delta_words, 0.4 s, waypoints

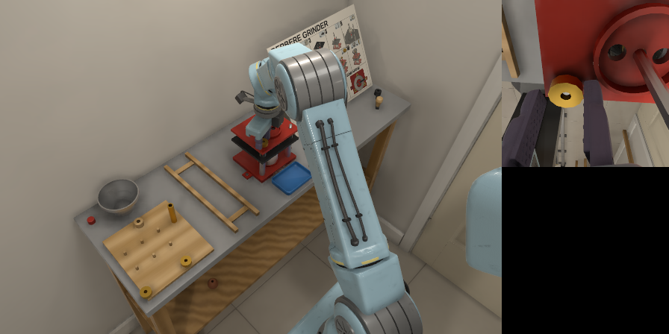R 42 751 792, 0 100 0, 49 0 87, 35. Base. Camera 1705, 0 74 67, 100 0 0

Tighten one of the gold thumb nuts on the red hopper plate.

R left 15 away 1 ccw 53 B500500500
